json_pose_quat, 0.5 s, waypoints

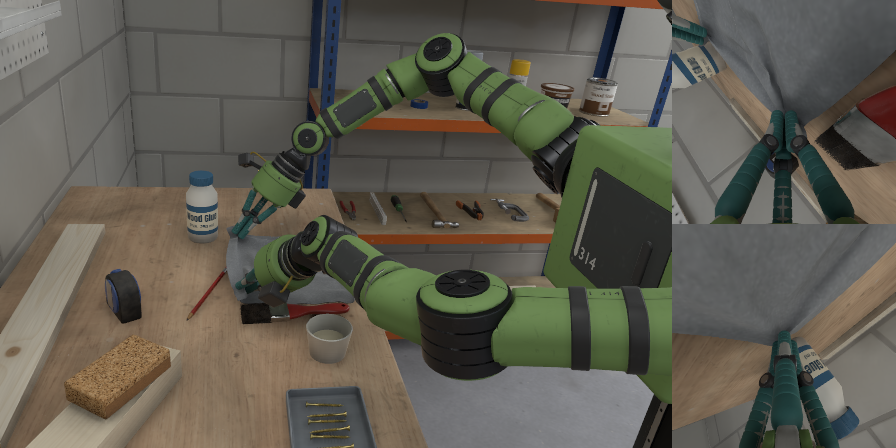R 555 -502 29, 58 8 -81, 19 96 23, 4. L 546 -301 27, 49 -59 -64, -53 39 -76, 4. Camera 558 530 538, -17 -89 -43, -99 15 7
{"right": {"position": [0.555, -0.502, 0.029], "rotation": [0.294, 0.124, 0.944, 0.082], "gripper": 0.004}, "left": {"position": [0.546, -0.301, 0.027], "rotation": [0.112, -0.375, 0.825, -0.407], "gripper": 0.004}}

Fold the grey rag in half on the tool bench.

{"right": {"position": [0.556, -0.501, 0.030], "rotation": [0.296, 0.123, 0.944, 0.082], "gripper": 0.006}, "left": {"position": [0.546, -0.300, 0.028], "rotation": [0.113, -0.375, 0.825, -0.408], "gripper": 0.000}}
